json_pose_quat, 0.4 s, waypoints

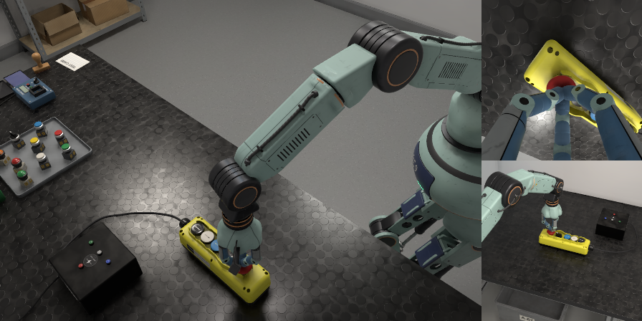R 551 316 102, 1 1 -100, 82 -58 0, 0, tips 0 -3 146, 6 4 146, -6 4 146. Camera 498 832 947, 5 -70 -72, -100 0 -7
{"arm": {"position": [0.551, 0.316, 0.102], "rotation": [0.002, -0.888, -0.460, -0.007], "gripper": 0.000, "thumb": [0.000, -0.003, 0.146], "index": [0.006, 0.004, 0.146], "middle": [-0.006, 0.004, 0.146]}}

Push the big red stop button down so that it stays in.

{"arm": {"position": [0.551, 0.315, 0.143], "rotation": [0.001, -0.888, -0.460, -0.004], "gripper": 0.033, "thumb": [0.000, 0.020, 0.130], "index": [-0.024, -0.014, 0.120], "middle": [0.023, -0.013, 0.121]}}
